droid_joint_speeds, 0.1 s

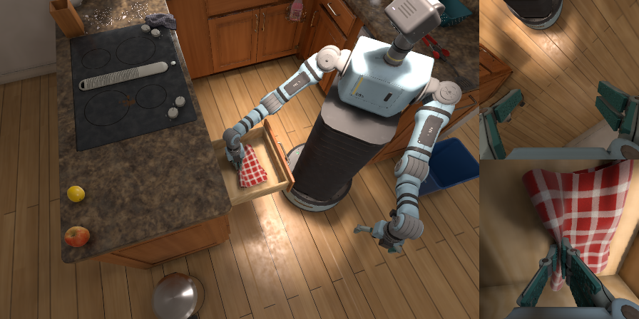R joints 31 32 55 38 -89 -59, 436 -415 774, 9 18 -98, -67 74 8, 5. L joints 66 0 45 0 -111 0, 553 211 957, 0 0 -100, 0 100 0, 120. Torso joints 351. Camera 923 -159 1970, -39 -20 -90, -45 89 0

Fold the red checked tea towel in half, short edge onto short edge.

[-0.37, 0.19, 1.02, 0.28, -0.40, 0.55, 0.96, -0.01, -0.01, 0.02, -0.01, -0.01, 0.00, 0.00, 0.000]
